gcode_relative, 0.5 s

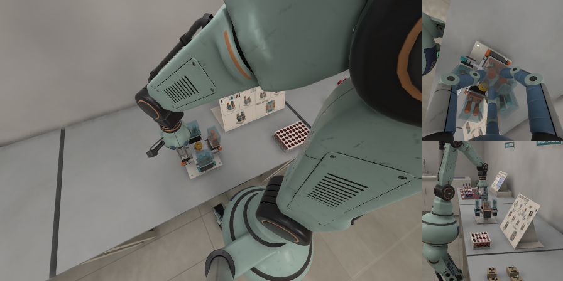R 296 185 194, 3 0 -100, 100 0 3, 33, tips 0 -22 144, 23 12 145, -22 12 145. Base. Camera 32 182 665, 45 -21 -87, -42 -91 0

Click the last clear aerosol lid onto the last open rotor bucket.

G91 G1 X-0.3 Y-0.8 Z-9.7 A0.0 B0.0 C0.0 S18.5
M100 (thumb) 0.0 -1.2 1.4
M100 (middle) 1.2 0.4 -1.0
